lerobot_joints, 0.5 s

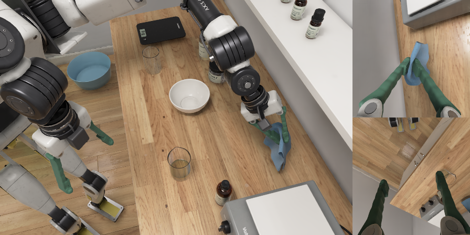R joints 157 1 -97 102 -75 37 -167, 433 17 274, 0 0 -100, 0 100 0, 124. L joints 137 39 -123 84 -50 -11 -112, 789 400 129, 58 10 -81, -73 -38 -57, 3. Torso joints 456. Camera 792 -105 828, -36 48 -80, 85 53 -6
{"right_j1.pos": 156.6, "right_j2.pos": 1.3, "right_j3.pos": -97.2, "right_j4.pos": 101.6, "right_j5.pos": -74.9, "right_j6.pos": 36.9, "right_j7.pos": -167.1, "right_grip.pos": 100, "left_j1.pos": 137.3, "left_j2.pos": 39.4, "left_j3.pos": -122.9, "left_j4.pos": 83.5, "left_j5.pos": -50.4, "left_j6.pos": -11.5, "left_j7.pos": -112.2, "left_grip.pos": 2, "t1.pos": 455.9}

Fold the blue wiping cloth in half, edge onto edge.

{"right_j1.pos": 156.6, "right_j2.pos": 1.3, "right_j3.pos": -97.2, "right_j4.pos": 101.6, "right_j5.pos": -74.9, "right_j6.pos": 36.9, "right_j7.pos": -167.1, "right_grip.pos": 100, "left_j1.pos": 137.3, "left_j2.pos": 39.4, "left_j3.pos": -122.9, "left_j4.pos": 83.6, "left_j5.pos": -50.4, "left_j6.pos": -11.5, "left_j7.pos": -112.2, "left_grip.pos": 4, "t1.pos": 455.9}
